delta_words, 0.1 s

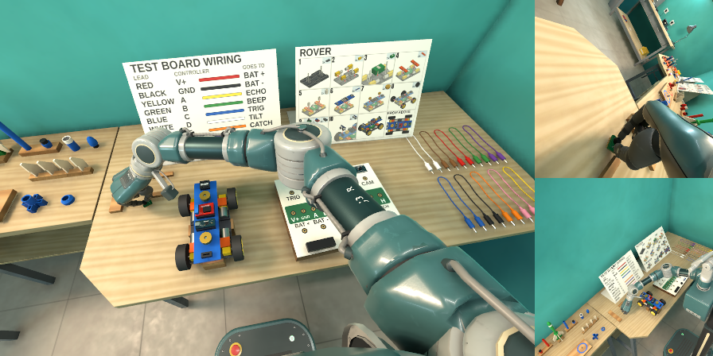R -350 567 325, -14 96 23, -84 0 -54, 1, tips 15 34 124, 16 55 125, 6 43 70, -10 40 62, -21 39 56. Base. Head -10 54. Camera 1355, 0 82 58, 100 0 0

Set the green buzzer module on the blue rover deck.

R right 0 close 1t501512496i502489496m500500497r500500497l500500498 B500500500 E499500
